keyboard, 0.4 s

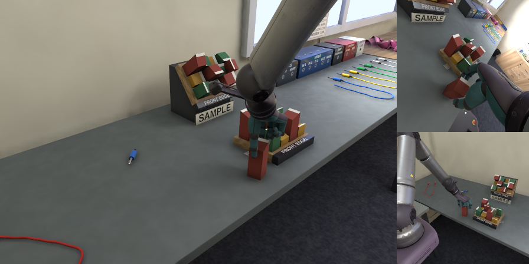R 155 413 711, 0 100 0, 49 0 87, 59, tips 15 10 124, 24 84 125, 7 83 125, -10 40 66, -22 39 59. Base. Camera 502, 0 46 89, 100 0 0

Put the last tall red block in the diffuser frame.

> x23 thumb 0 13 0 index 0 -12 0 middle 0 -12 0
